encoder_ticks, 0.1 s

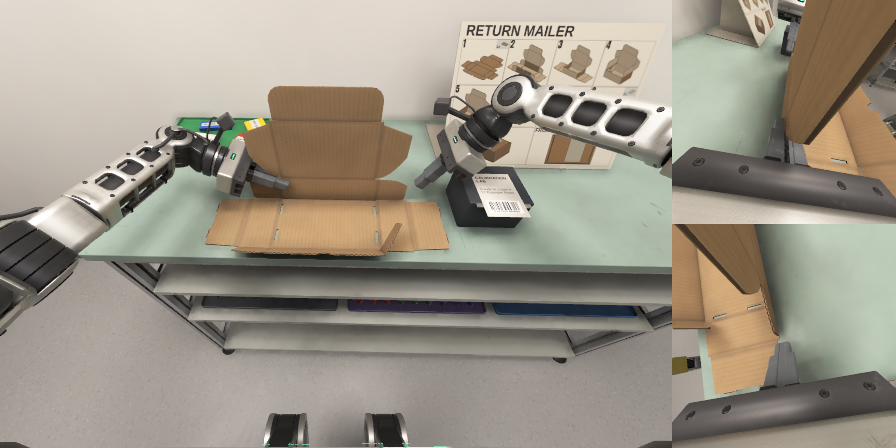R joints 80 43 -93 71 115 -64 -67, 540 -183 52, 3 52 -86, 100 -5 0, 0. L joints 52 31 -52 55 -59 75 -90, 539 111 50, -3 -91 -41, -100 3 0, 2. Torso joints 428. Base. Head 0 52. Camera 115 0 444, 62 0 -78, 0 -100 0
2956,2534,995,2857,3359,1318,1281,0,2640,2395,1460,2674,1376,2906,1028,2,428,0,0,2048,2047,2635

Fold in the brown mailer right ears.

2959,2478,990,2802,3361,1320,1283,0,2641,2398,1459,2680,1373,2903,1029,0,427,0,0,2048,2048,2635
